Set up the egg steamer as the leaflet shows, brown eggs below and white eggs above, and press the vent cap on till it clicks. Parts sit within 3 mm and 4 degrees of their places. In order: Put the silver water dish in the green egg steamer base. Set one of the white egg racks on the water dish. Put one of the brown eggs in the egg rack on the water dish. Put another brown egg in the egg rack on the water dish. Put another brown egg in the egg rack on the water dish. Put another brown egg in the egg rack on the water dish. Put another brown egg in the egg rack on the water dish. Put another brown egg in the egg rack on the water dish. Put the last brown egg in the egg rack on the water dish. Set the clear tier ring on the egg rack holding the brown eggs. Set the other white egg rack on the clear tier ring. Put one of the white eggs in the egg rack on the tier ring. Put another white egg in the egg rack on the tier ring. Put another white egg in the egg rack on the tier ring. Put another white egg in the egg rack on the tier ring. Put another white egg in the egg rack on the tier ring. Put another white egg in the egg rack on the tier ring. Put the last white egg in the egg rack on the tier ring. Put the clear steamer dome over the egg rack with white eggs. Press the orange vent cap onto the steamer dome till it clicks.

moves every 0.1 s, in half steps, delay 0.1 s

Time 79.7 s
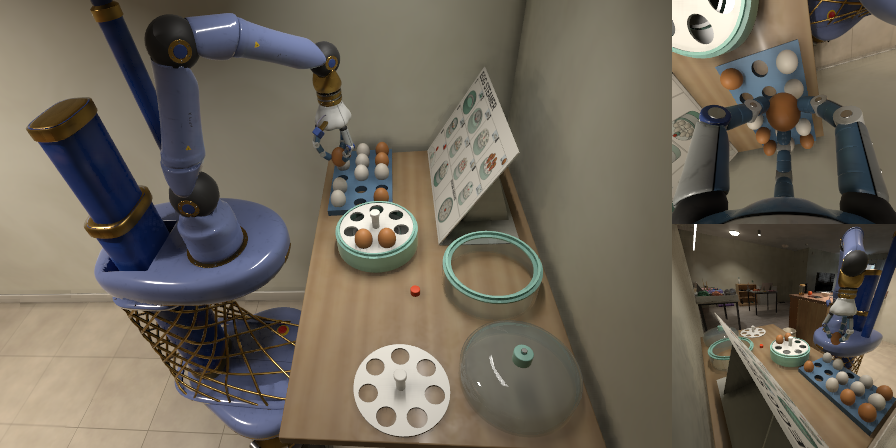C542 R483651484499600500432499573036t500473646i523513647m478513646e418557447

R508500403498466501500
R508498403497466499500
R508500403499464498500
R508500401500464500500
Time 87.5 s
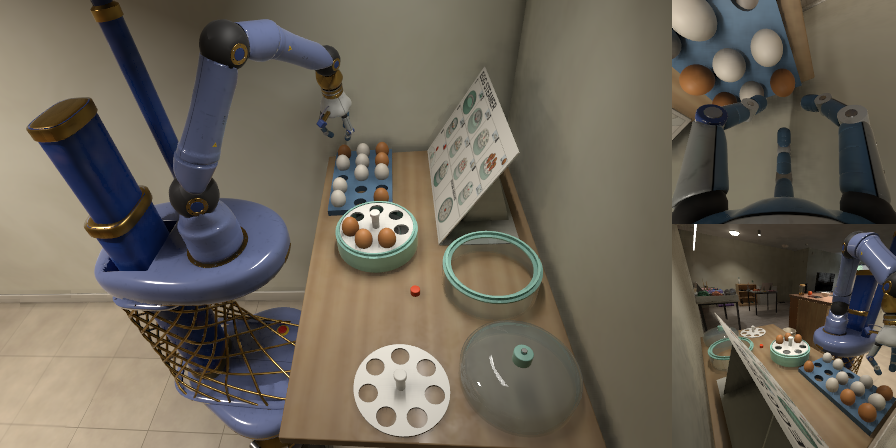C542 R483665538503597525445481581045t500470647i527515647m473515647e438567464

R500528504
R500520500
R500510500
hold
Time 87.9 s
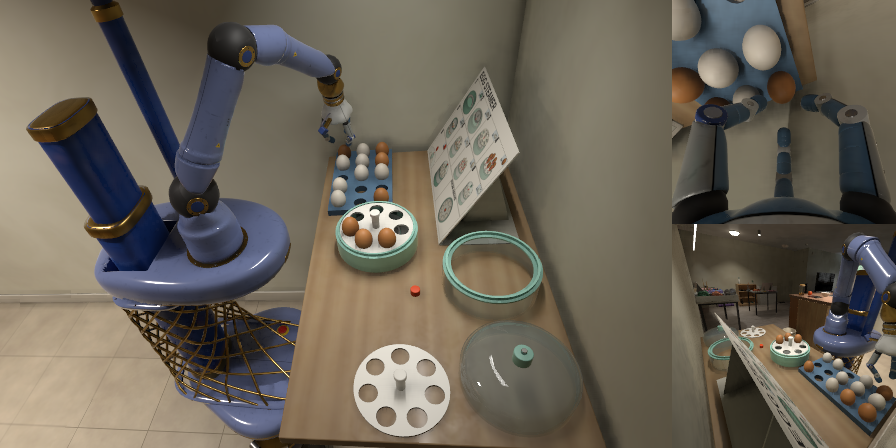C542 R483670539503597525445480581045t500470647i527515647m473515647e440569465

hold
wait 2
R500504500
R500512500
R499520498
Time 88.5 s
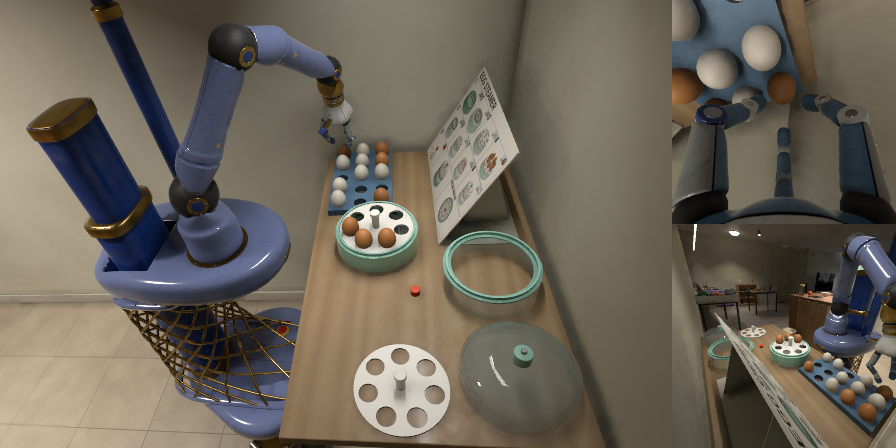C542 R483670539503597525444480581045t500470647i527515647m473515647e441569466

R499524498
R499524498
R502524499
R499524498
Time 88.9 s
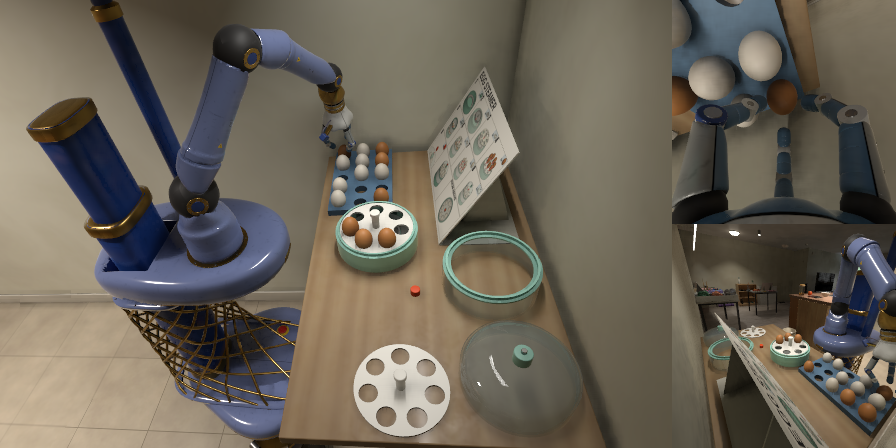C542 R483676538503597525444480581045t500470647i527515647m473515647e443571467

R499524498
R500520500
R500514500
R500506500
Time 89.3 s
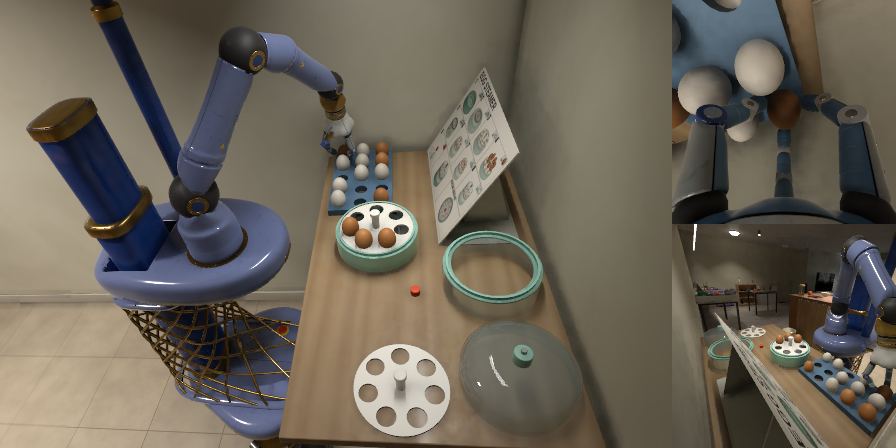C542 R483680538503597525444480581045t500470647i527515647m473515647e445572468

hold
hold
Rt500503500i497499500m503498500
Rt500505500i495497500m505497500
Rt500505500
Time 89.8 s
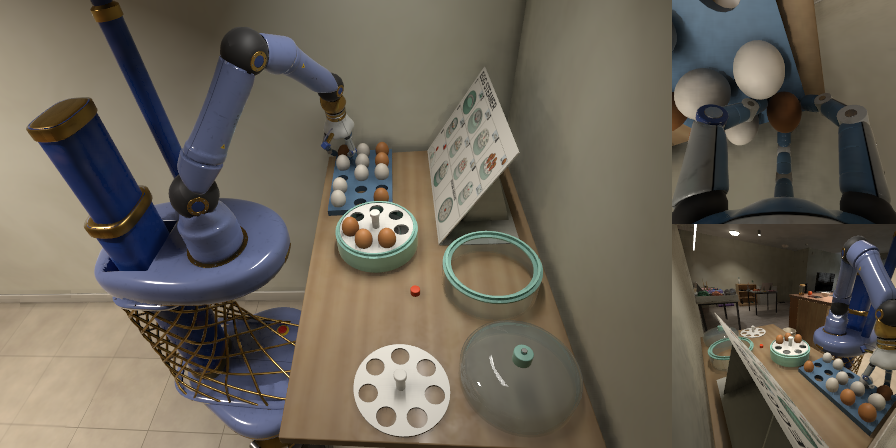C542 R483681538503597525444480581043t500471647i526515647m475515647e445572468

Rt500505500i495497500m505497500
Rt500503499i496498498m504498498
Rt500506497i492496496m508495496
Rt500506497i491495496m509495496
hold
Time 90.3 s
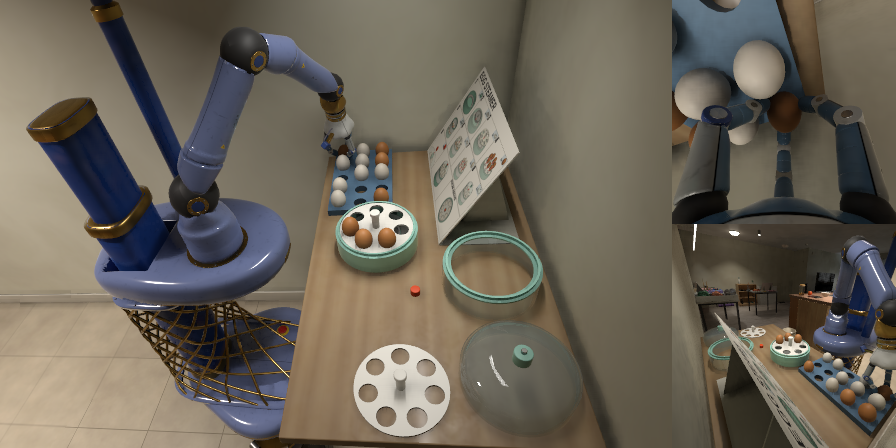C542 R483681538503597525444480581037t500474646i523513646m477513647e445572468

hold
R502492499
R502482499
R499466498
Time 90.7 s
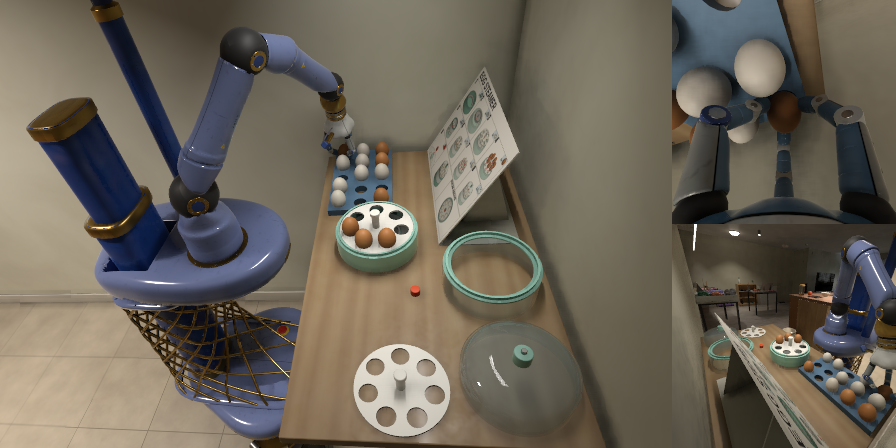C542 R484680538503597525444480581037t500474646i523513646m477513647e445572468

R498450501
R500442500
R503440501
R502440499
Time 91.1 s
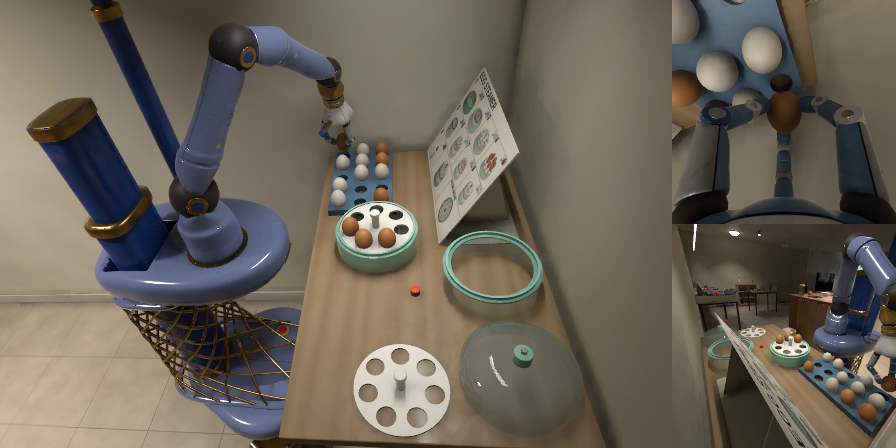C542 R484669538503597525445480581037t500474646i523513646m477513647e441569465

R499440498
R502444490
R507448479
R515460457
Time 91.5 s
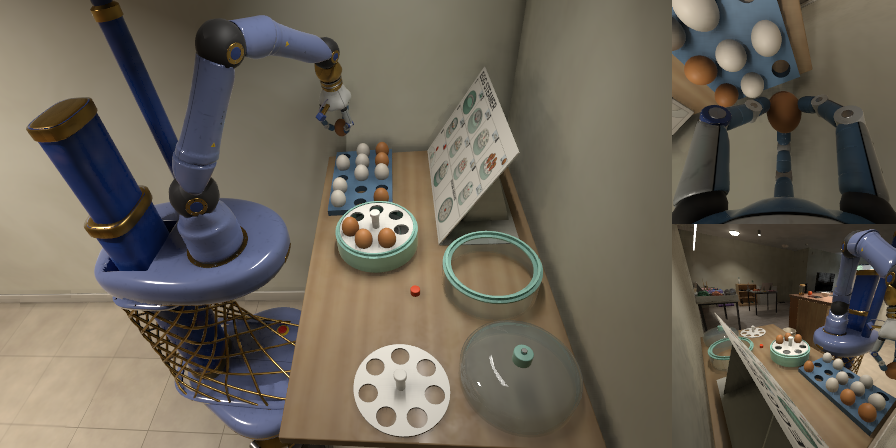C542 R484656537503597526444480581037t500474646i523513646m477513647e436565462

R520476437
R527490423500502500500
R530496415
R531498412
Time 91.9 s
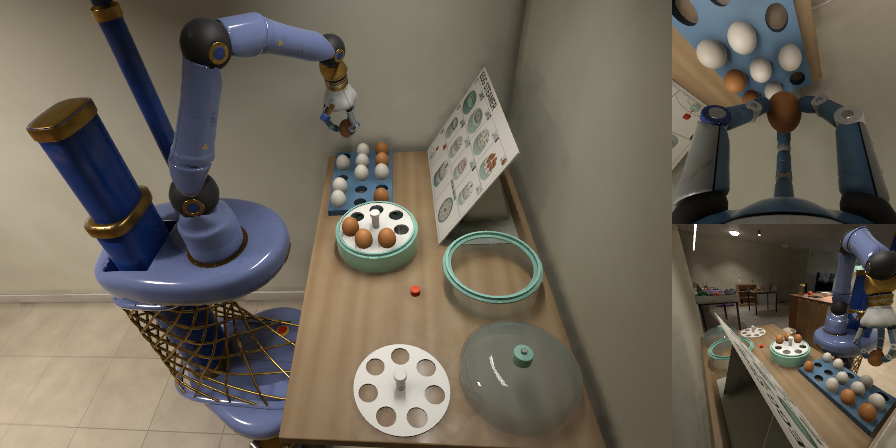C542 R489652522504597526445480581037t500474646i523513646m477513647e432562455

R531500412
R531502412
R532502409498502501500
R531500407
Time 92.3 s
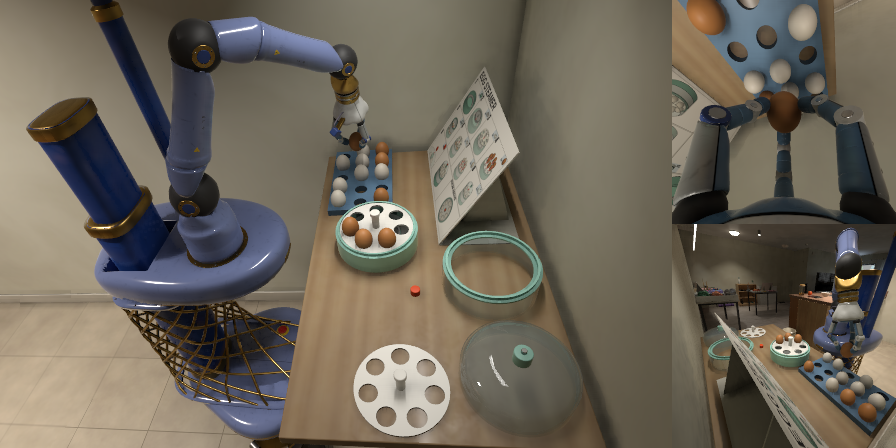C542 R496652503503596526445480581037t500474646i523513646m477513647e429560448

R529498408
R529498408
R532498409
R532496411
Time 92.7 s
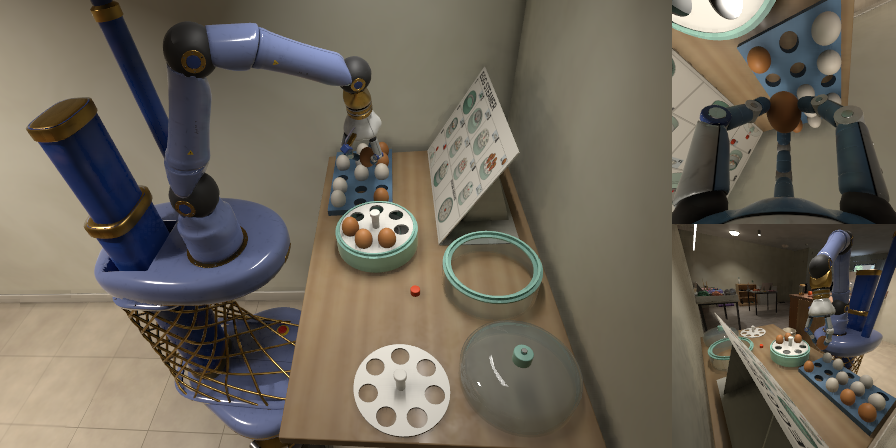C542 R503652480503597526446480582037t500474646i523513646m477513647e429560442

R531498412500502500500
R529498413
R528500411
R530500410497502499500
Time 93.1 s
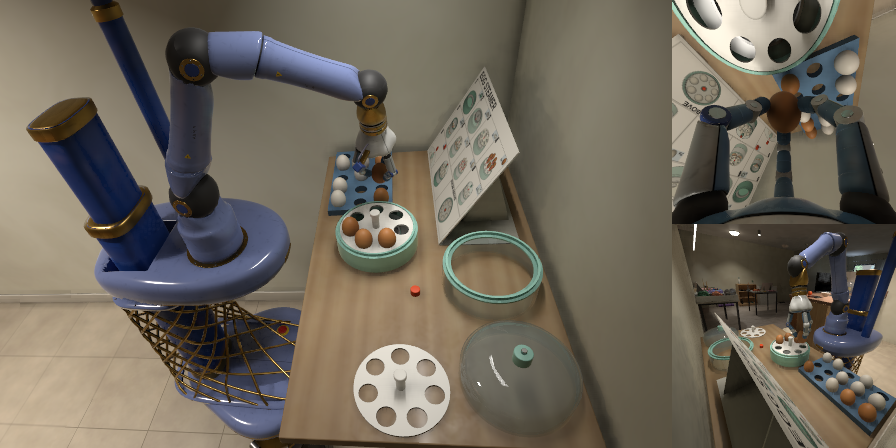C542 R509651462503596526446480582037t500474646i523513646m477513647e431561438

R529500413e520512481
R526500421
R523502429
R518512445
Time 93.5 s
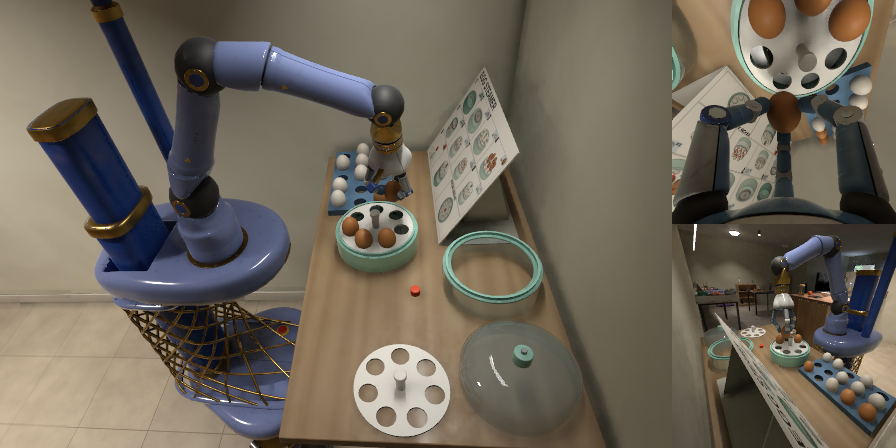C542 R515651444504597525447480582037t500474646i523513646m477513647e435564433

R509522464
R505528482
R502532495
R500534500
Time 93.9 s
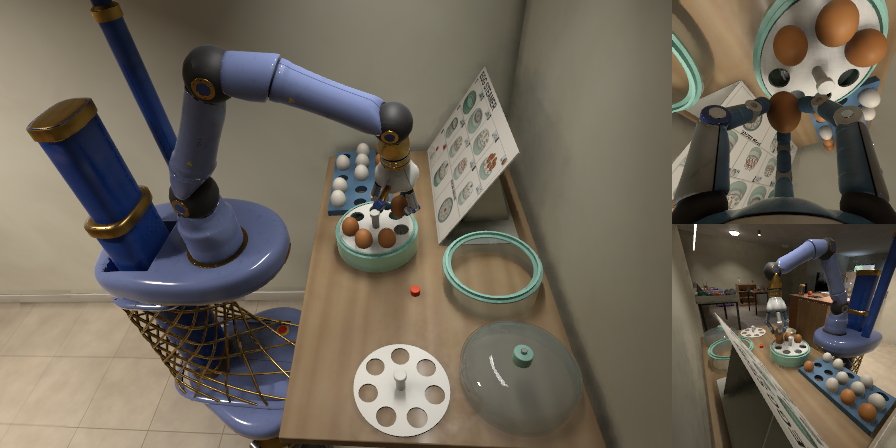C542 R517658437504597525447481583037t500474646i523513646m477513647e439567429

R501536502
R503534501
R502532499
R502528499
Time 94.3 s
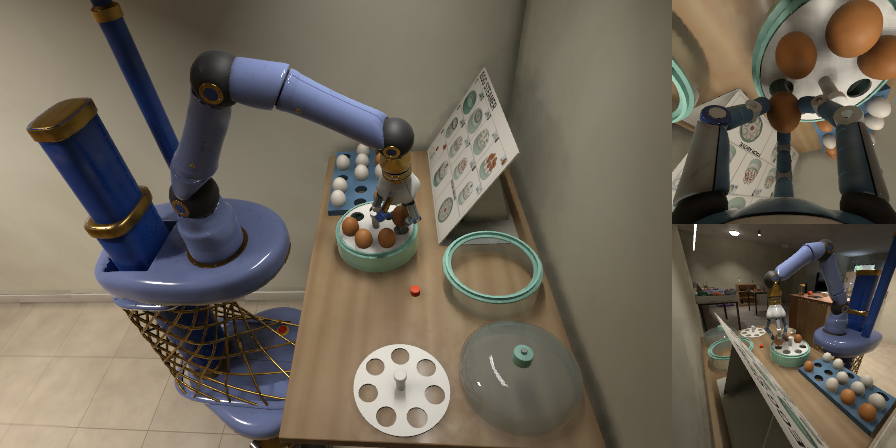C542 R518664437504597525447481583037t500474646i523513646m477513647e442568428

R502522499
R500510500
hold
hold
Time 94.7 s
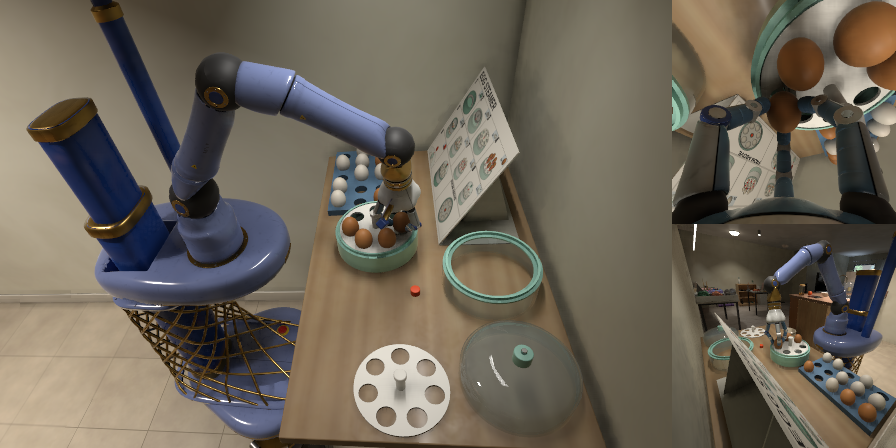C542 R518668437504597525447481583037t500474646i523513646m477513647e444569427

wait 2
R500500500
R498504501
R498506501
R499506498
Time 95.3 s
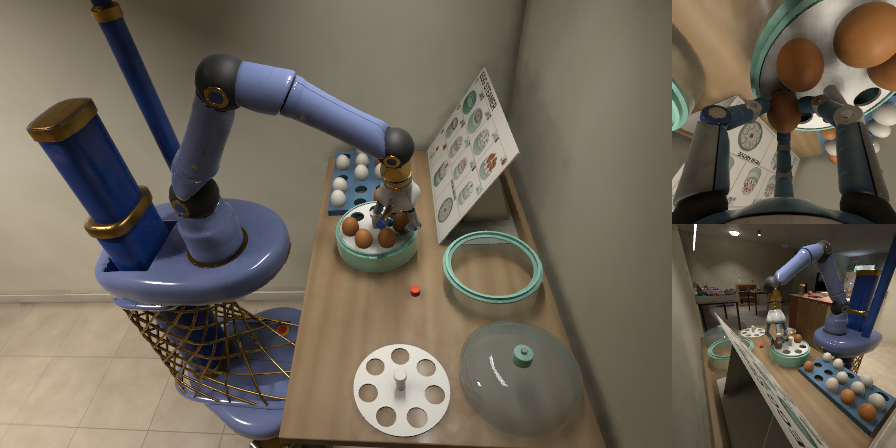C542 R518669437504597525447481583037t500474646i523513646m477513647e444569427

R499506498
R500506500
R500504500
R500502500
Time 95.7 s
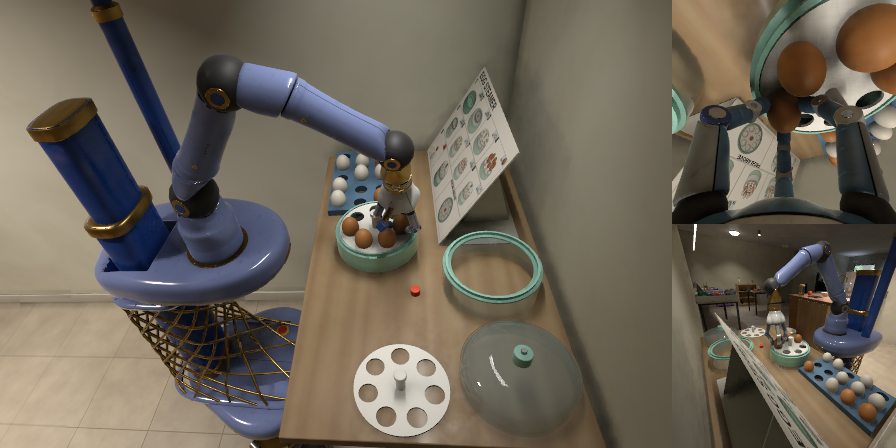C542 R518670437504597525447481583037t500474646i523513646m477513647e444570427

R499502498
hold
R500502500
R500500500
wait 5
Rt500503499i496498498m504497498
Rt500501500i499500500m501500500
Rt500499500i501500500m499500500
Rt500498500i501501500m499501500
Rt500497500i502501500m498501500
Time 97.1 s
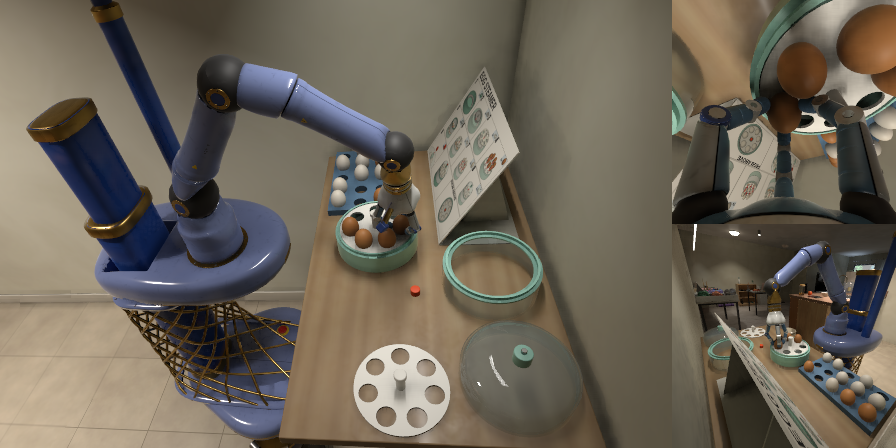C542 R518671437504597525447481583041t500472646i525514647m475514647e444570426

Rt500497500i502501500m498501500
Rt500499500
Rt500499500
hold
Rt500499500
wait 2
R500492500
R500482500
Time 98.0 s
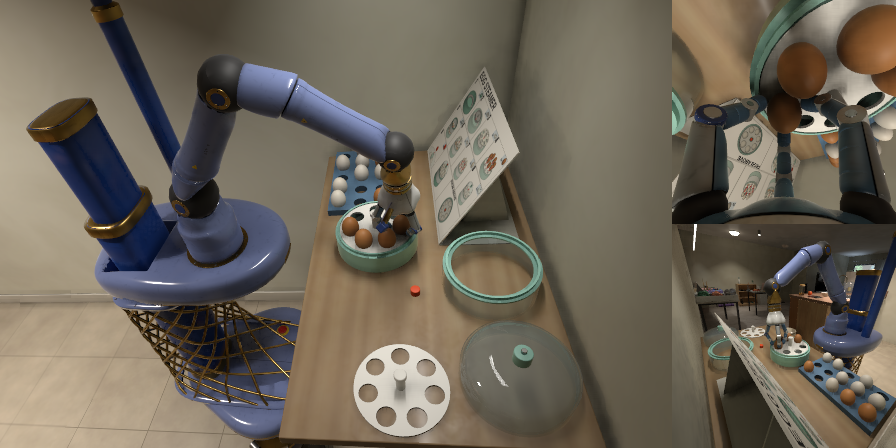C542 R518670437504597525447481583045t500469646i526515647m474515647e444570426

R498468501
R499456503
R501452506
R500454513501502502500
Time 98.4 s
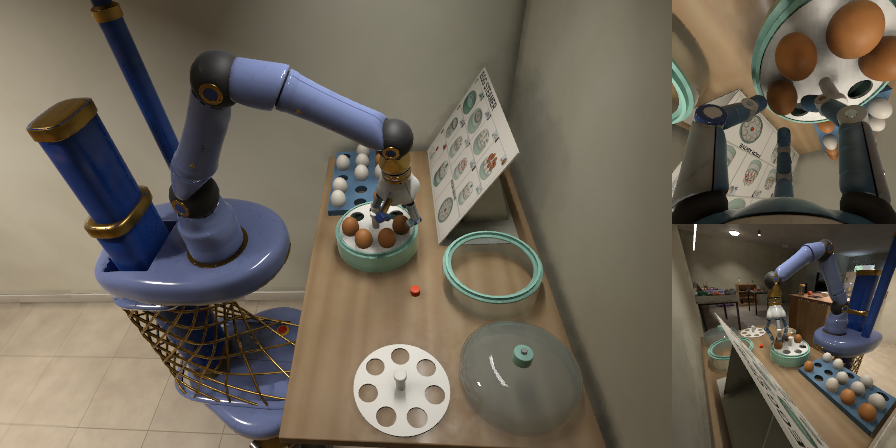C542 R518663437504597525447481583045t500469646i526515647m474515647e442568428

R497470535499514503500
R495486558495524504500
R494496574494530505500
R493500581494532505500
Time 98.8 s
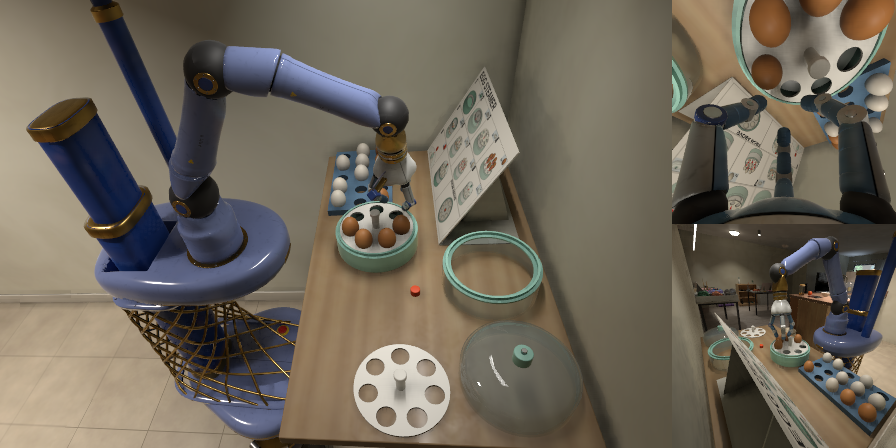C542 R517657447505597522459482589045t500469646i526515647m474515647e439566432

R494502583495532504500
R495502582495532504500
R494502580496532506500
R495502582495532507500
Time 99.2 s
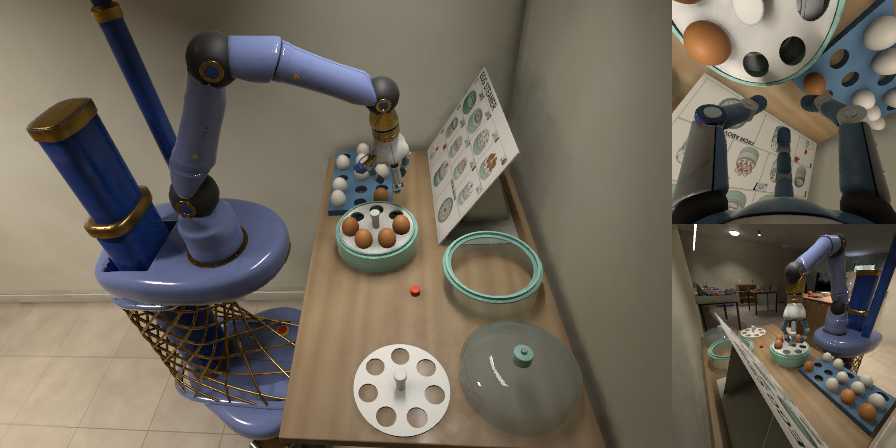C542 R515658467506599516486485598045t500469646i526515647m474515647e438564442

R493504581494532505500
R493504581495532504500
R494504583495532504500
R494506583495532504500
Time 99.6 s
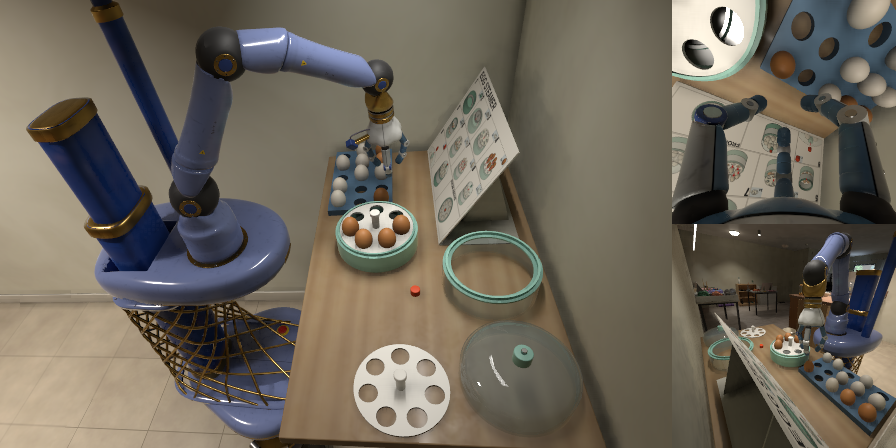C542 R514659485505599510511489599045t500469646i526515647m474515647e441566451

R494502585495532504500
R494500585495534504500
R497500586494532505500
R498502588494532505500
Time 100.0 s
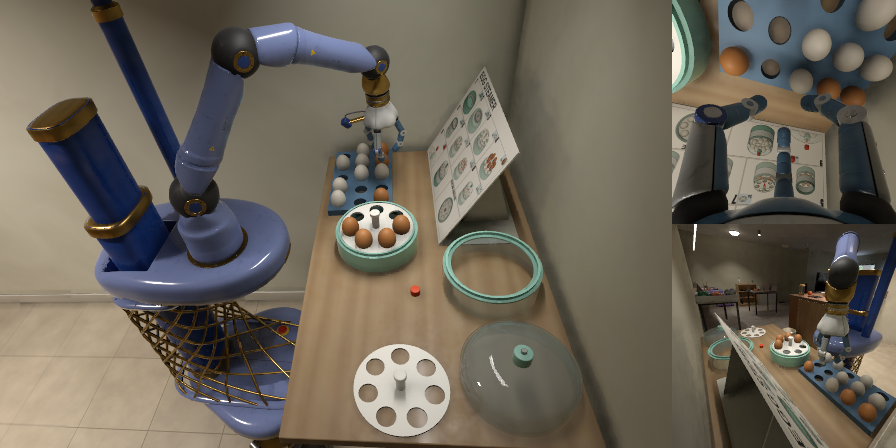C542 R513659504502600505536495593045t500469646i526515647m474515647e445571462

R499504580495532504500
R496508571497530504500
R497520553499522503500
R498530532499512503500
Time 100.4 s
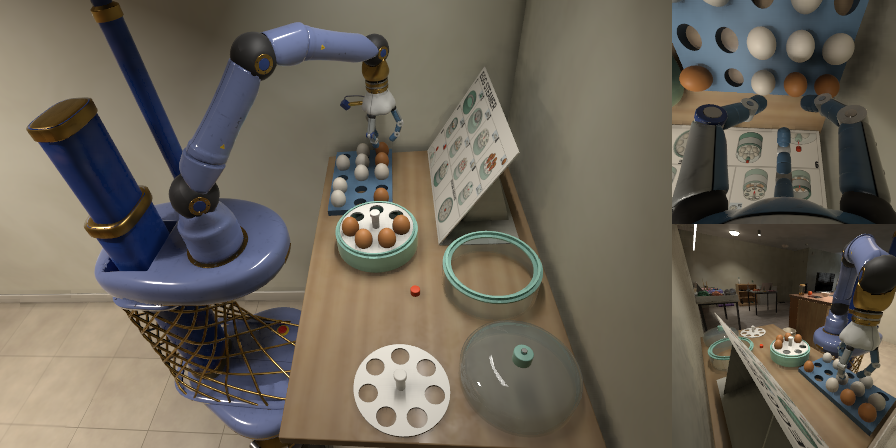C542 R512662519500600501555499584045t500469646i526515647m474515647e449578472

R499536516
R498538510
R500530504
R500520500
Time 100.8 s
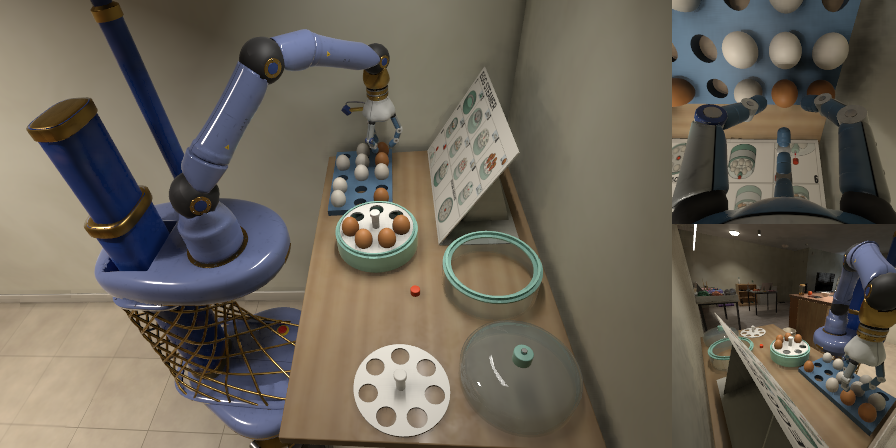C542 R512670522499600500556500583045t500469646i526515647m474515647e452581475

R499510498
hold
hold
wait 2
R500506500
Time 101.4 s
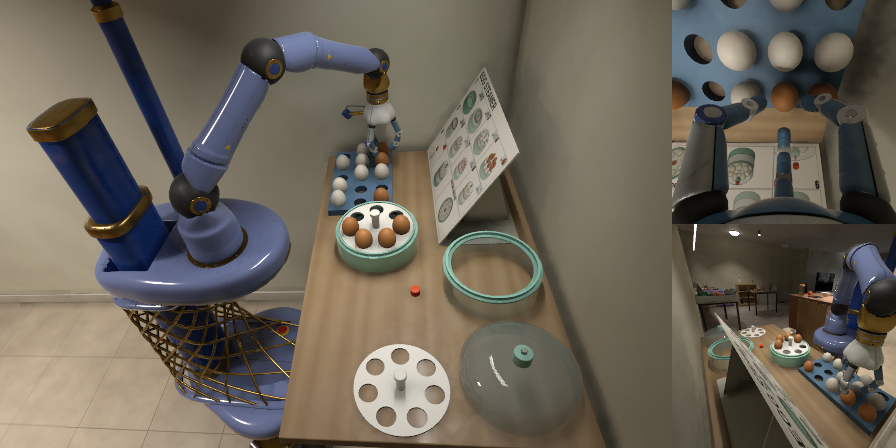C542 R512671522499600501556500583045t500469646i526515647m474515647e452581475

R501514502
R500522500
R497526499
R497528499
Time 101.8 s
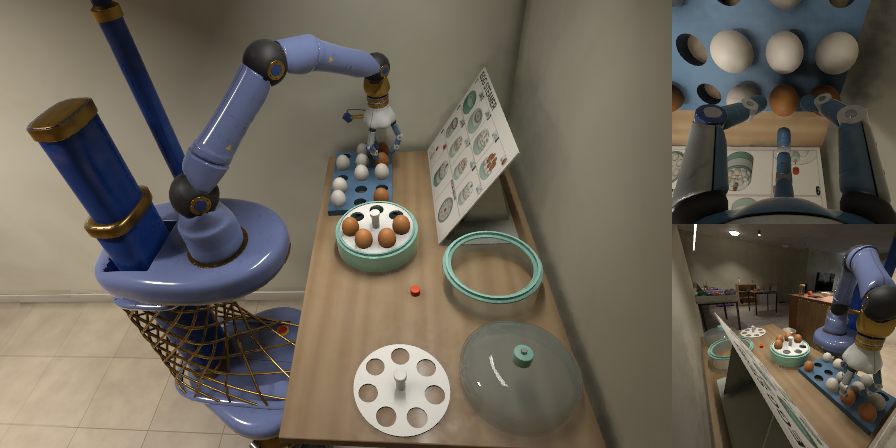C542 R512675522499600501556500583045t500469646i526515647m474515647e453582476

R498528501
R500524500
R502518499
hold
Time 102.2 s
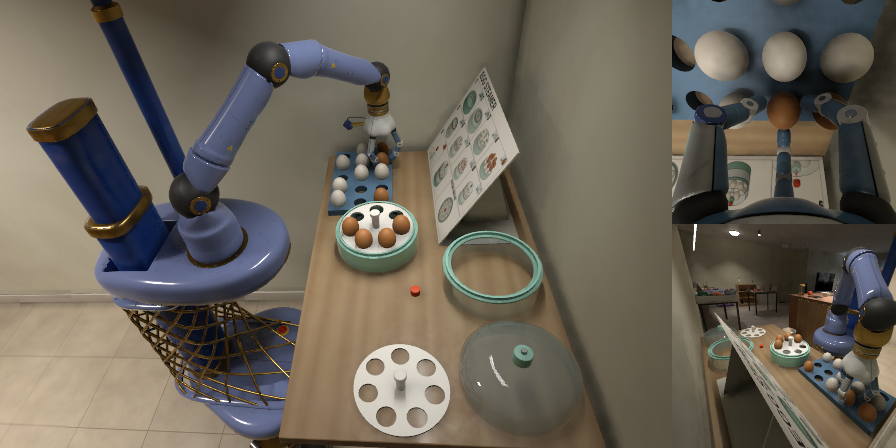C542 R512680522499600501556500583045t500469646i526515647m474515647e454584476

hold
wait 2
Rt500502500i497498500m503498500
Rt500504500i495497500m505497500
Rt500504500
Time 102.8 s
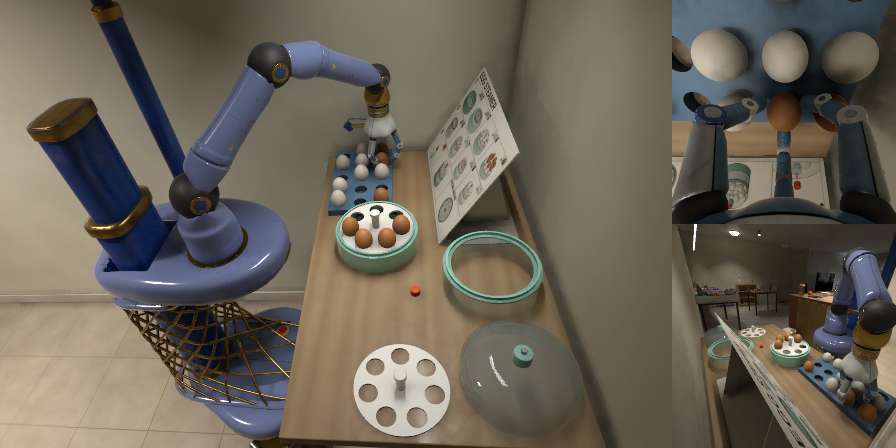C542 R512681522499600501556500583042t500470646i525514647m475514647e454584477

Rt500504500i498499500m502499500
Rt500501500i498499499m503499499
Rt500503499i493496497m507496497
Rt500506498i489494496m511494496
hold
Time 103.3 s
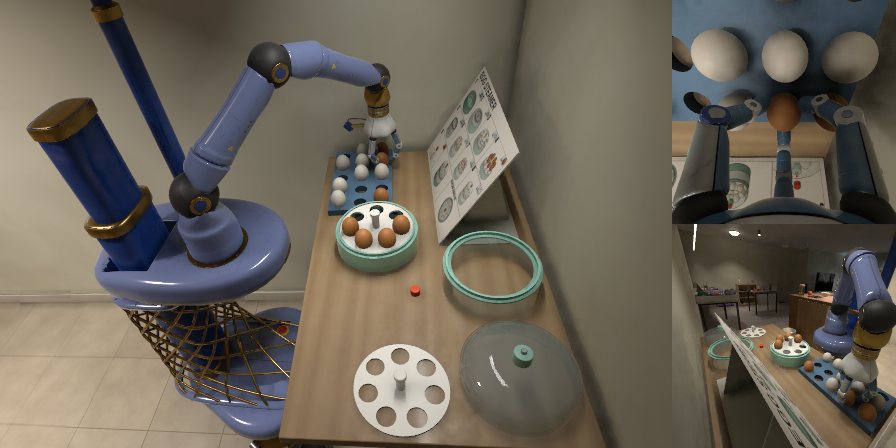C542 R512681522499600501556500583038t500473647i523513647m477513647e454584476

Rt500506498i491495497
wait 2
R499492498
R499480498
R500462500
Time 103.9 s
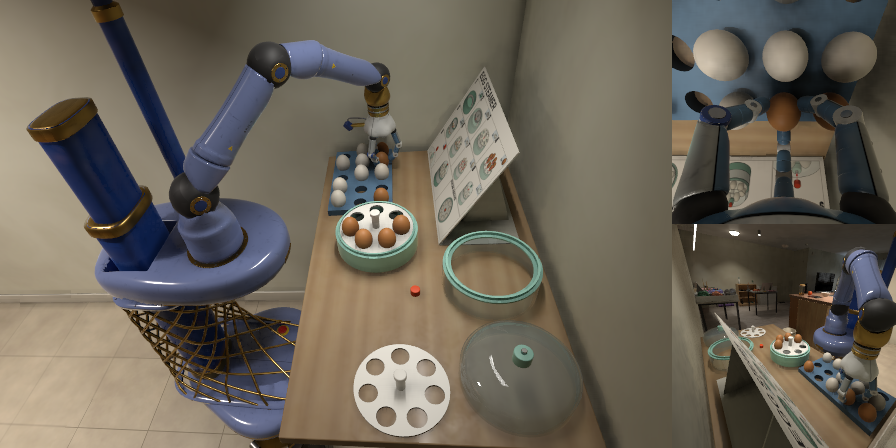C542 R512680522499600501556500583036t500473646i523513647m477513647e454584476

R502448499
R502440499
R500438500
R498438501
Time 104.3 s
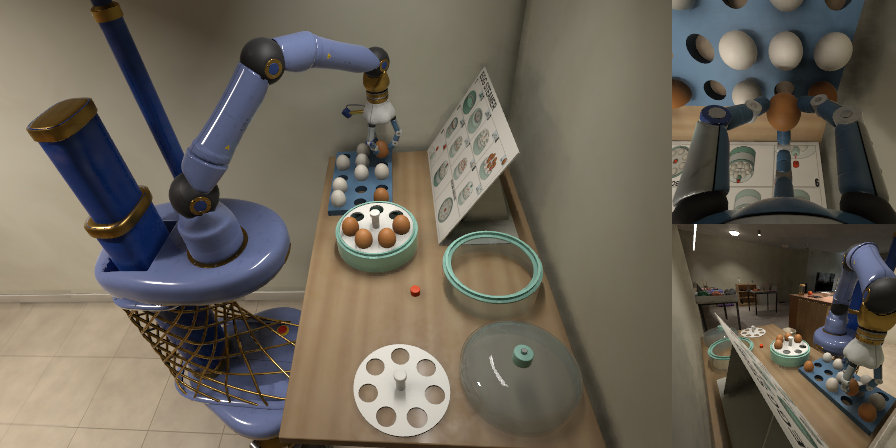C542 R512668522499600501556500583036t500473646i523512647m477513647e452581475

R496438495
R499442485
R503450470
R505466446
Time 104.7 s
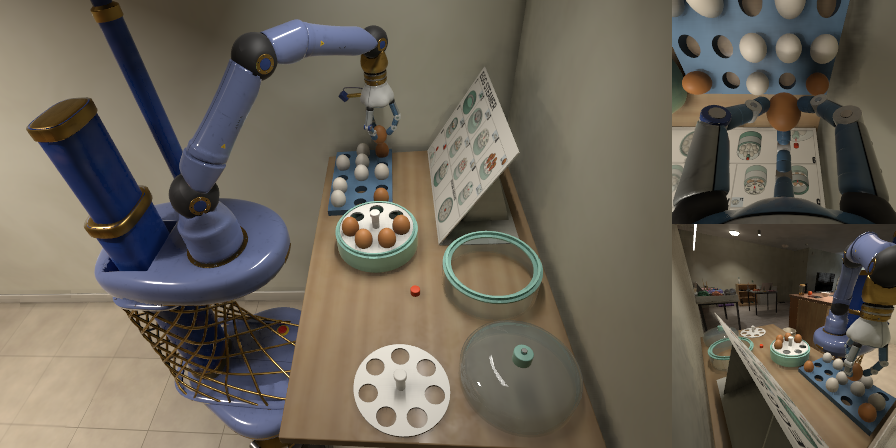C542 R512654519499600501556500583036t500473646i523512647m477513647e448576471

R505480424
R506490411
R507496405i490496496m509495496
R508498403
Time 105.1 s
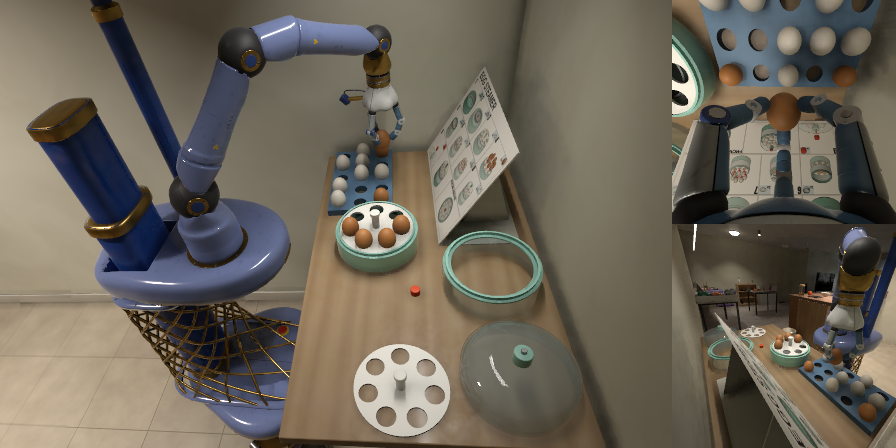C542 R513651500499600501556499583036t500473646i523512647m477513647e444570462

R506498402
R507498403
R507498403
R507498403
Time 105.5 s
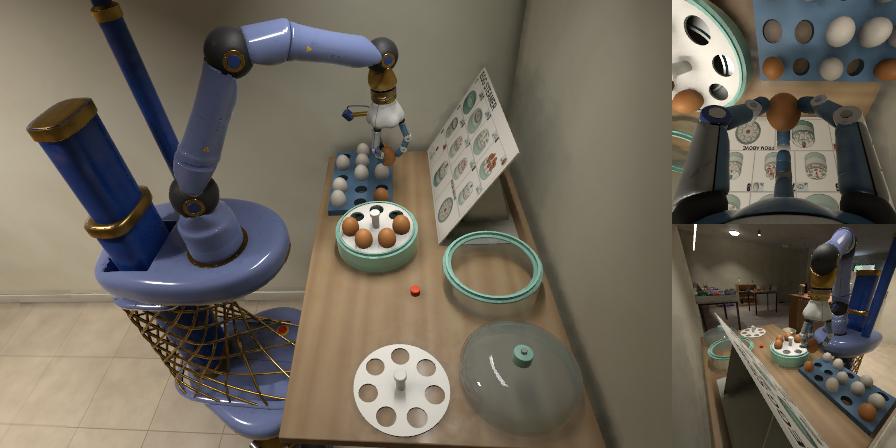C542 R515651481499600501556499583036t500473646i522513647m477513647e441567455

R507498403
R507500408
R505504418e495496485
R504508434
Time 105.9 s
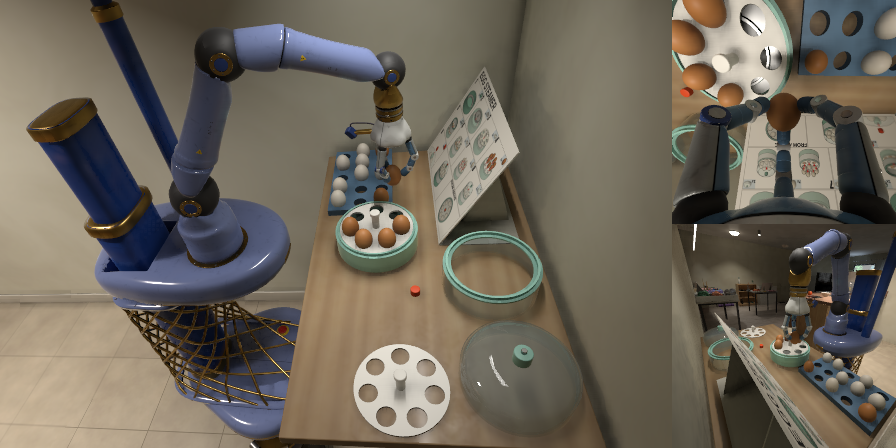C542 R516651460499600501556499583036t500473646i522513646m477513647e439565448

R502516453
R500526473
R499534489
R497536499
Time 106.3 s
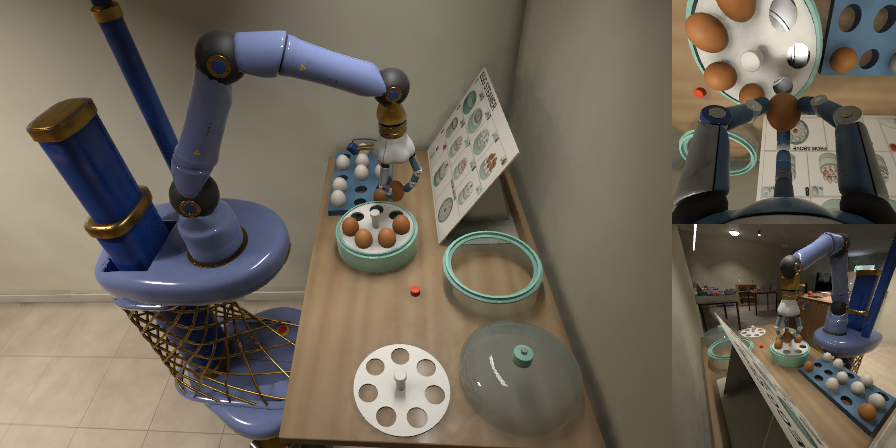C542 R516657451499600501556500583036t500473646i522513646m477513647e441566446

R498536501
R500536500
R499536498
R498530501
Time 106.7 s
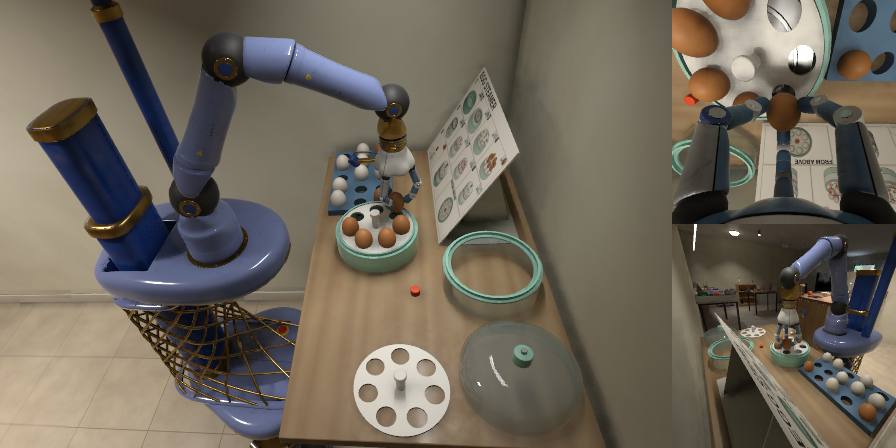C542 R516664451499600501556500583036t500473646i522513646m477513647e443567446

R498522501
R500512500t500506497i492496497
hold
R500498500
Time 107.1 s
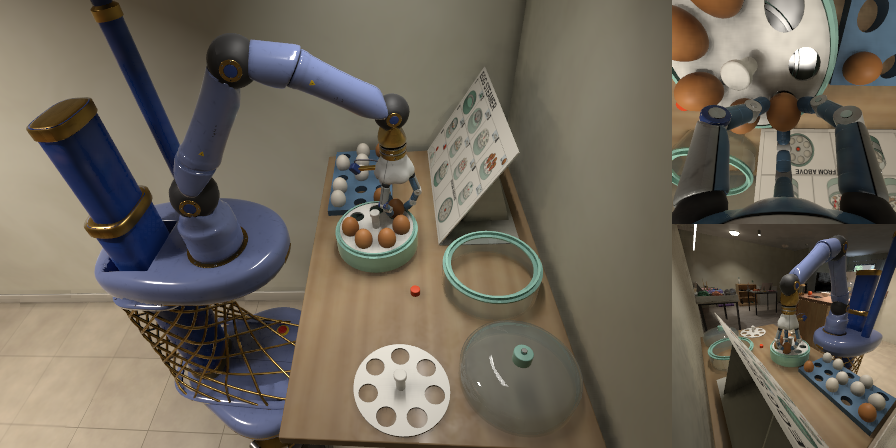C542 R516669451499600501556500583036t500473646i522513646m477513647e445568446

hold
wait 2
R500500500
R500504500
R500506500
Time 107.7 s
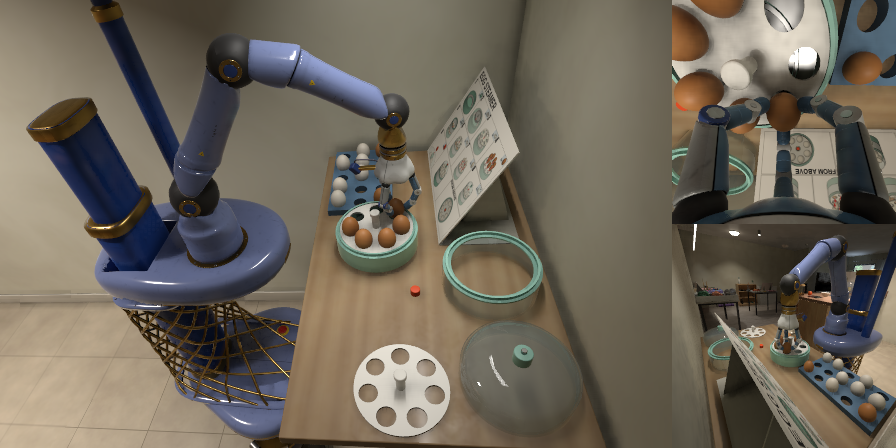C542 R516669451499600501556500583036t500473646i523513646m477513647e445568446

R500504500
R500504500
R499504498
R499504498
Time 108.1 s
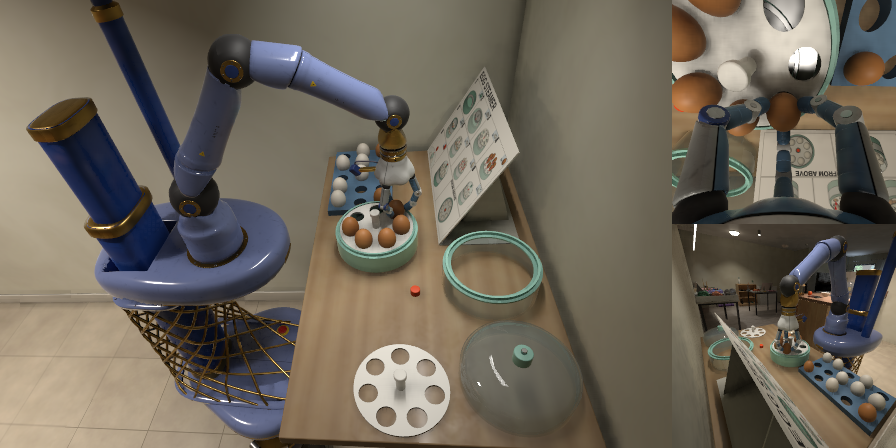C542 R516670451499600501556500583036t500473646i523513646m477513647e445568446

hold
R500502500
R500502500
R500500500
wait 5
Rt500505498i492497497m508496497
Rt500502499i496499499m504498499
Rt500499500i501500500m499500500
Rm499501500
Rt500498500i502501500m499501500
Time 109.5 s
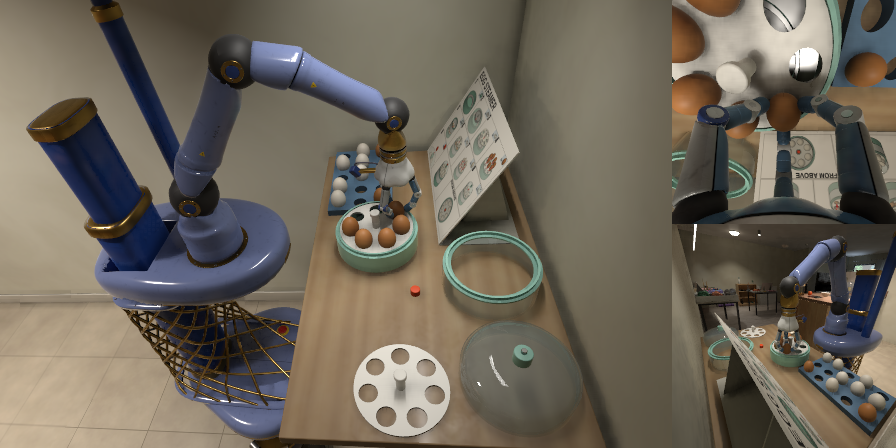C542 R516671451499600501556500583040t500472646i524513647m476514647e445568446

Rt500498500m498501500
hold
Ri501501500
Ri502502500m498501500
Rt500500501
Rt500499501
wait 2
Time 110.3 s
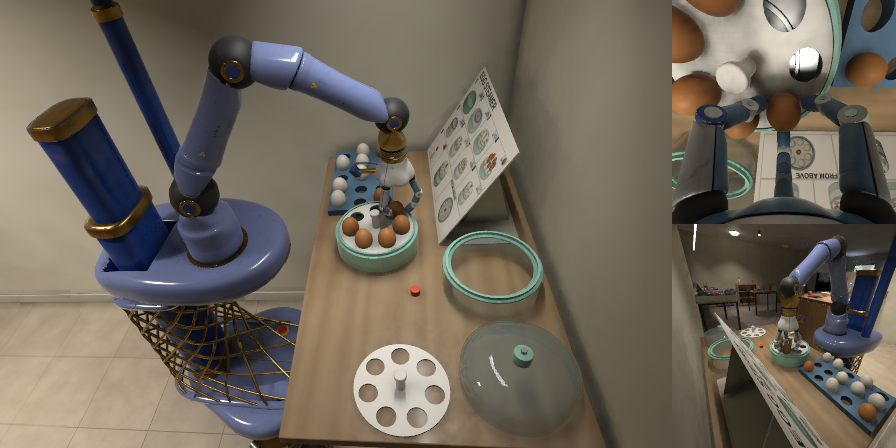C542 R516671451499600501556500583045t500470647i527515647m473515647e445569446

R500490500
R500480500
R500468500
R500456500
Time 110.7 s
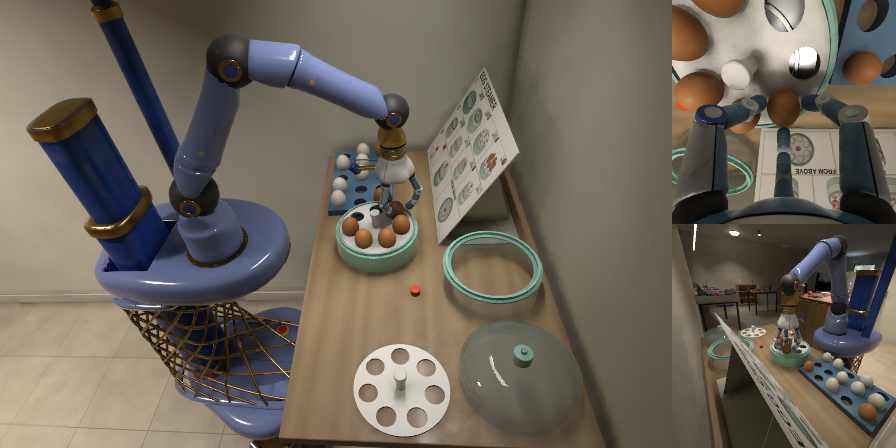C542 R516668451499600501556500583046t500469647i527515647m473515647e444568446

R498450505
R498454514
R500470538500496500500
R499488563500492500500
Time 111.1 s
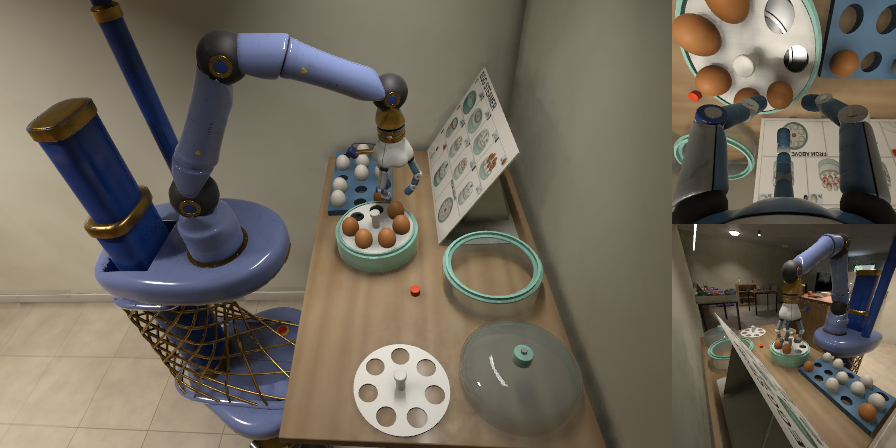C542 R516657455499600501555500583046t500469647i527515647m473515647e440566447

R496498580502490499500
R496502589502488499500
R495506591502488499500
R493506592502488499500
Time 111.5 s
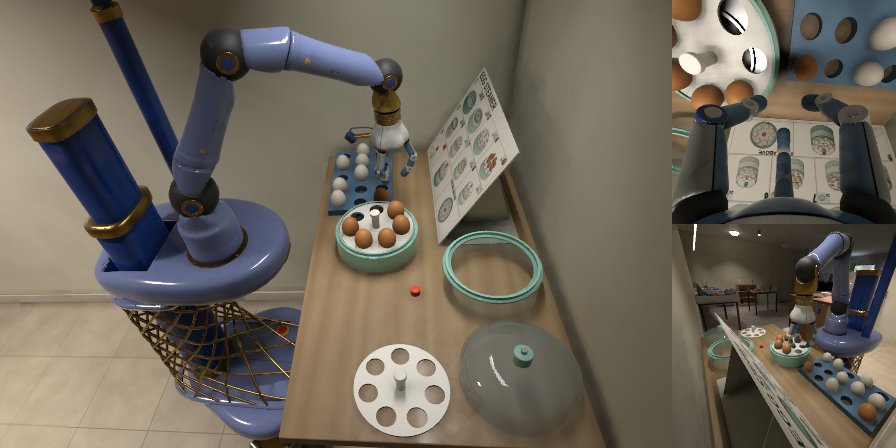C542 R515657472500600501549499587046t500469647i527515647m473515647e441566451

R496504593502488499500
R499504594503488501500
R498504597503488501500
R495502596502488499500
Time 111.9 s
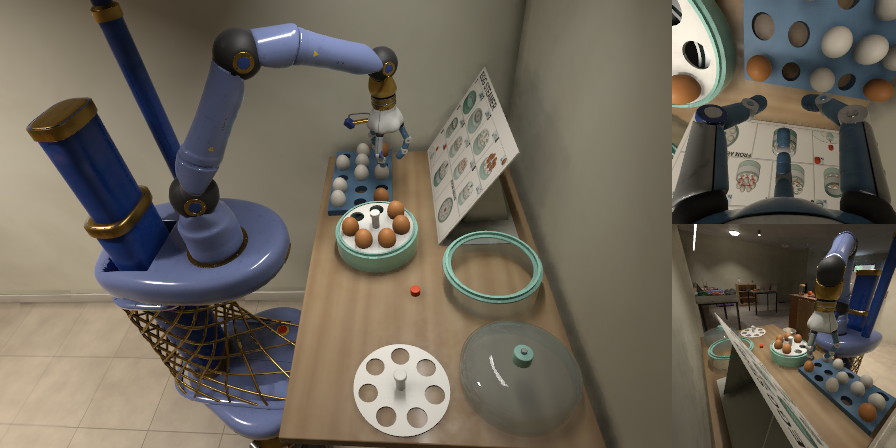C542 R515658493499600502541498591046t500469647i527515647m473515647e444569458

R494502594502490499500
R496504593502490499500
R496504593502488499500
R497502595504488498500
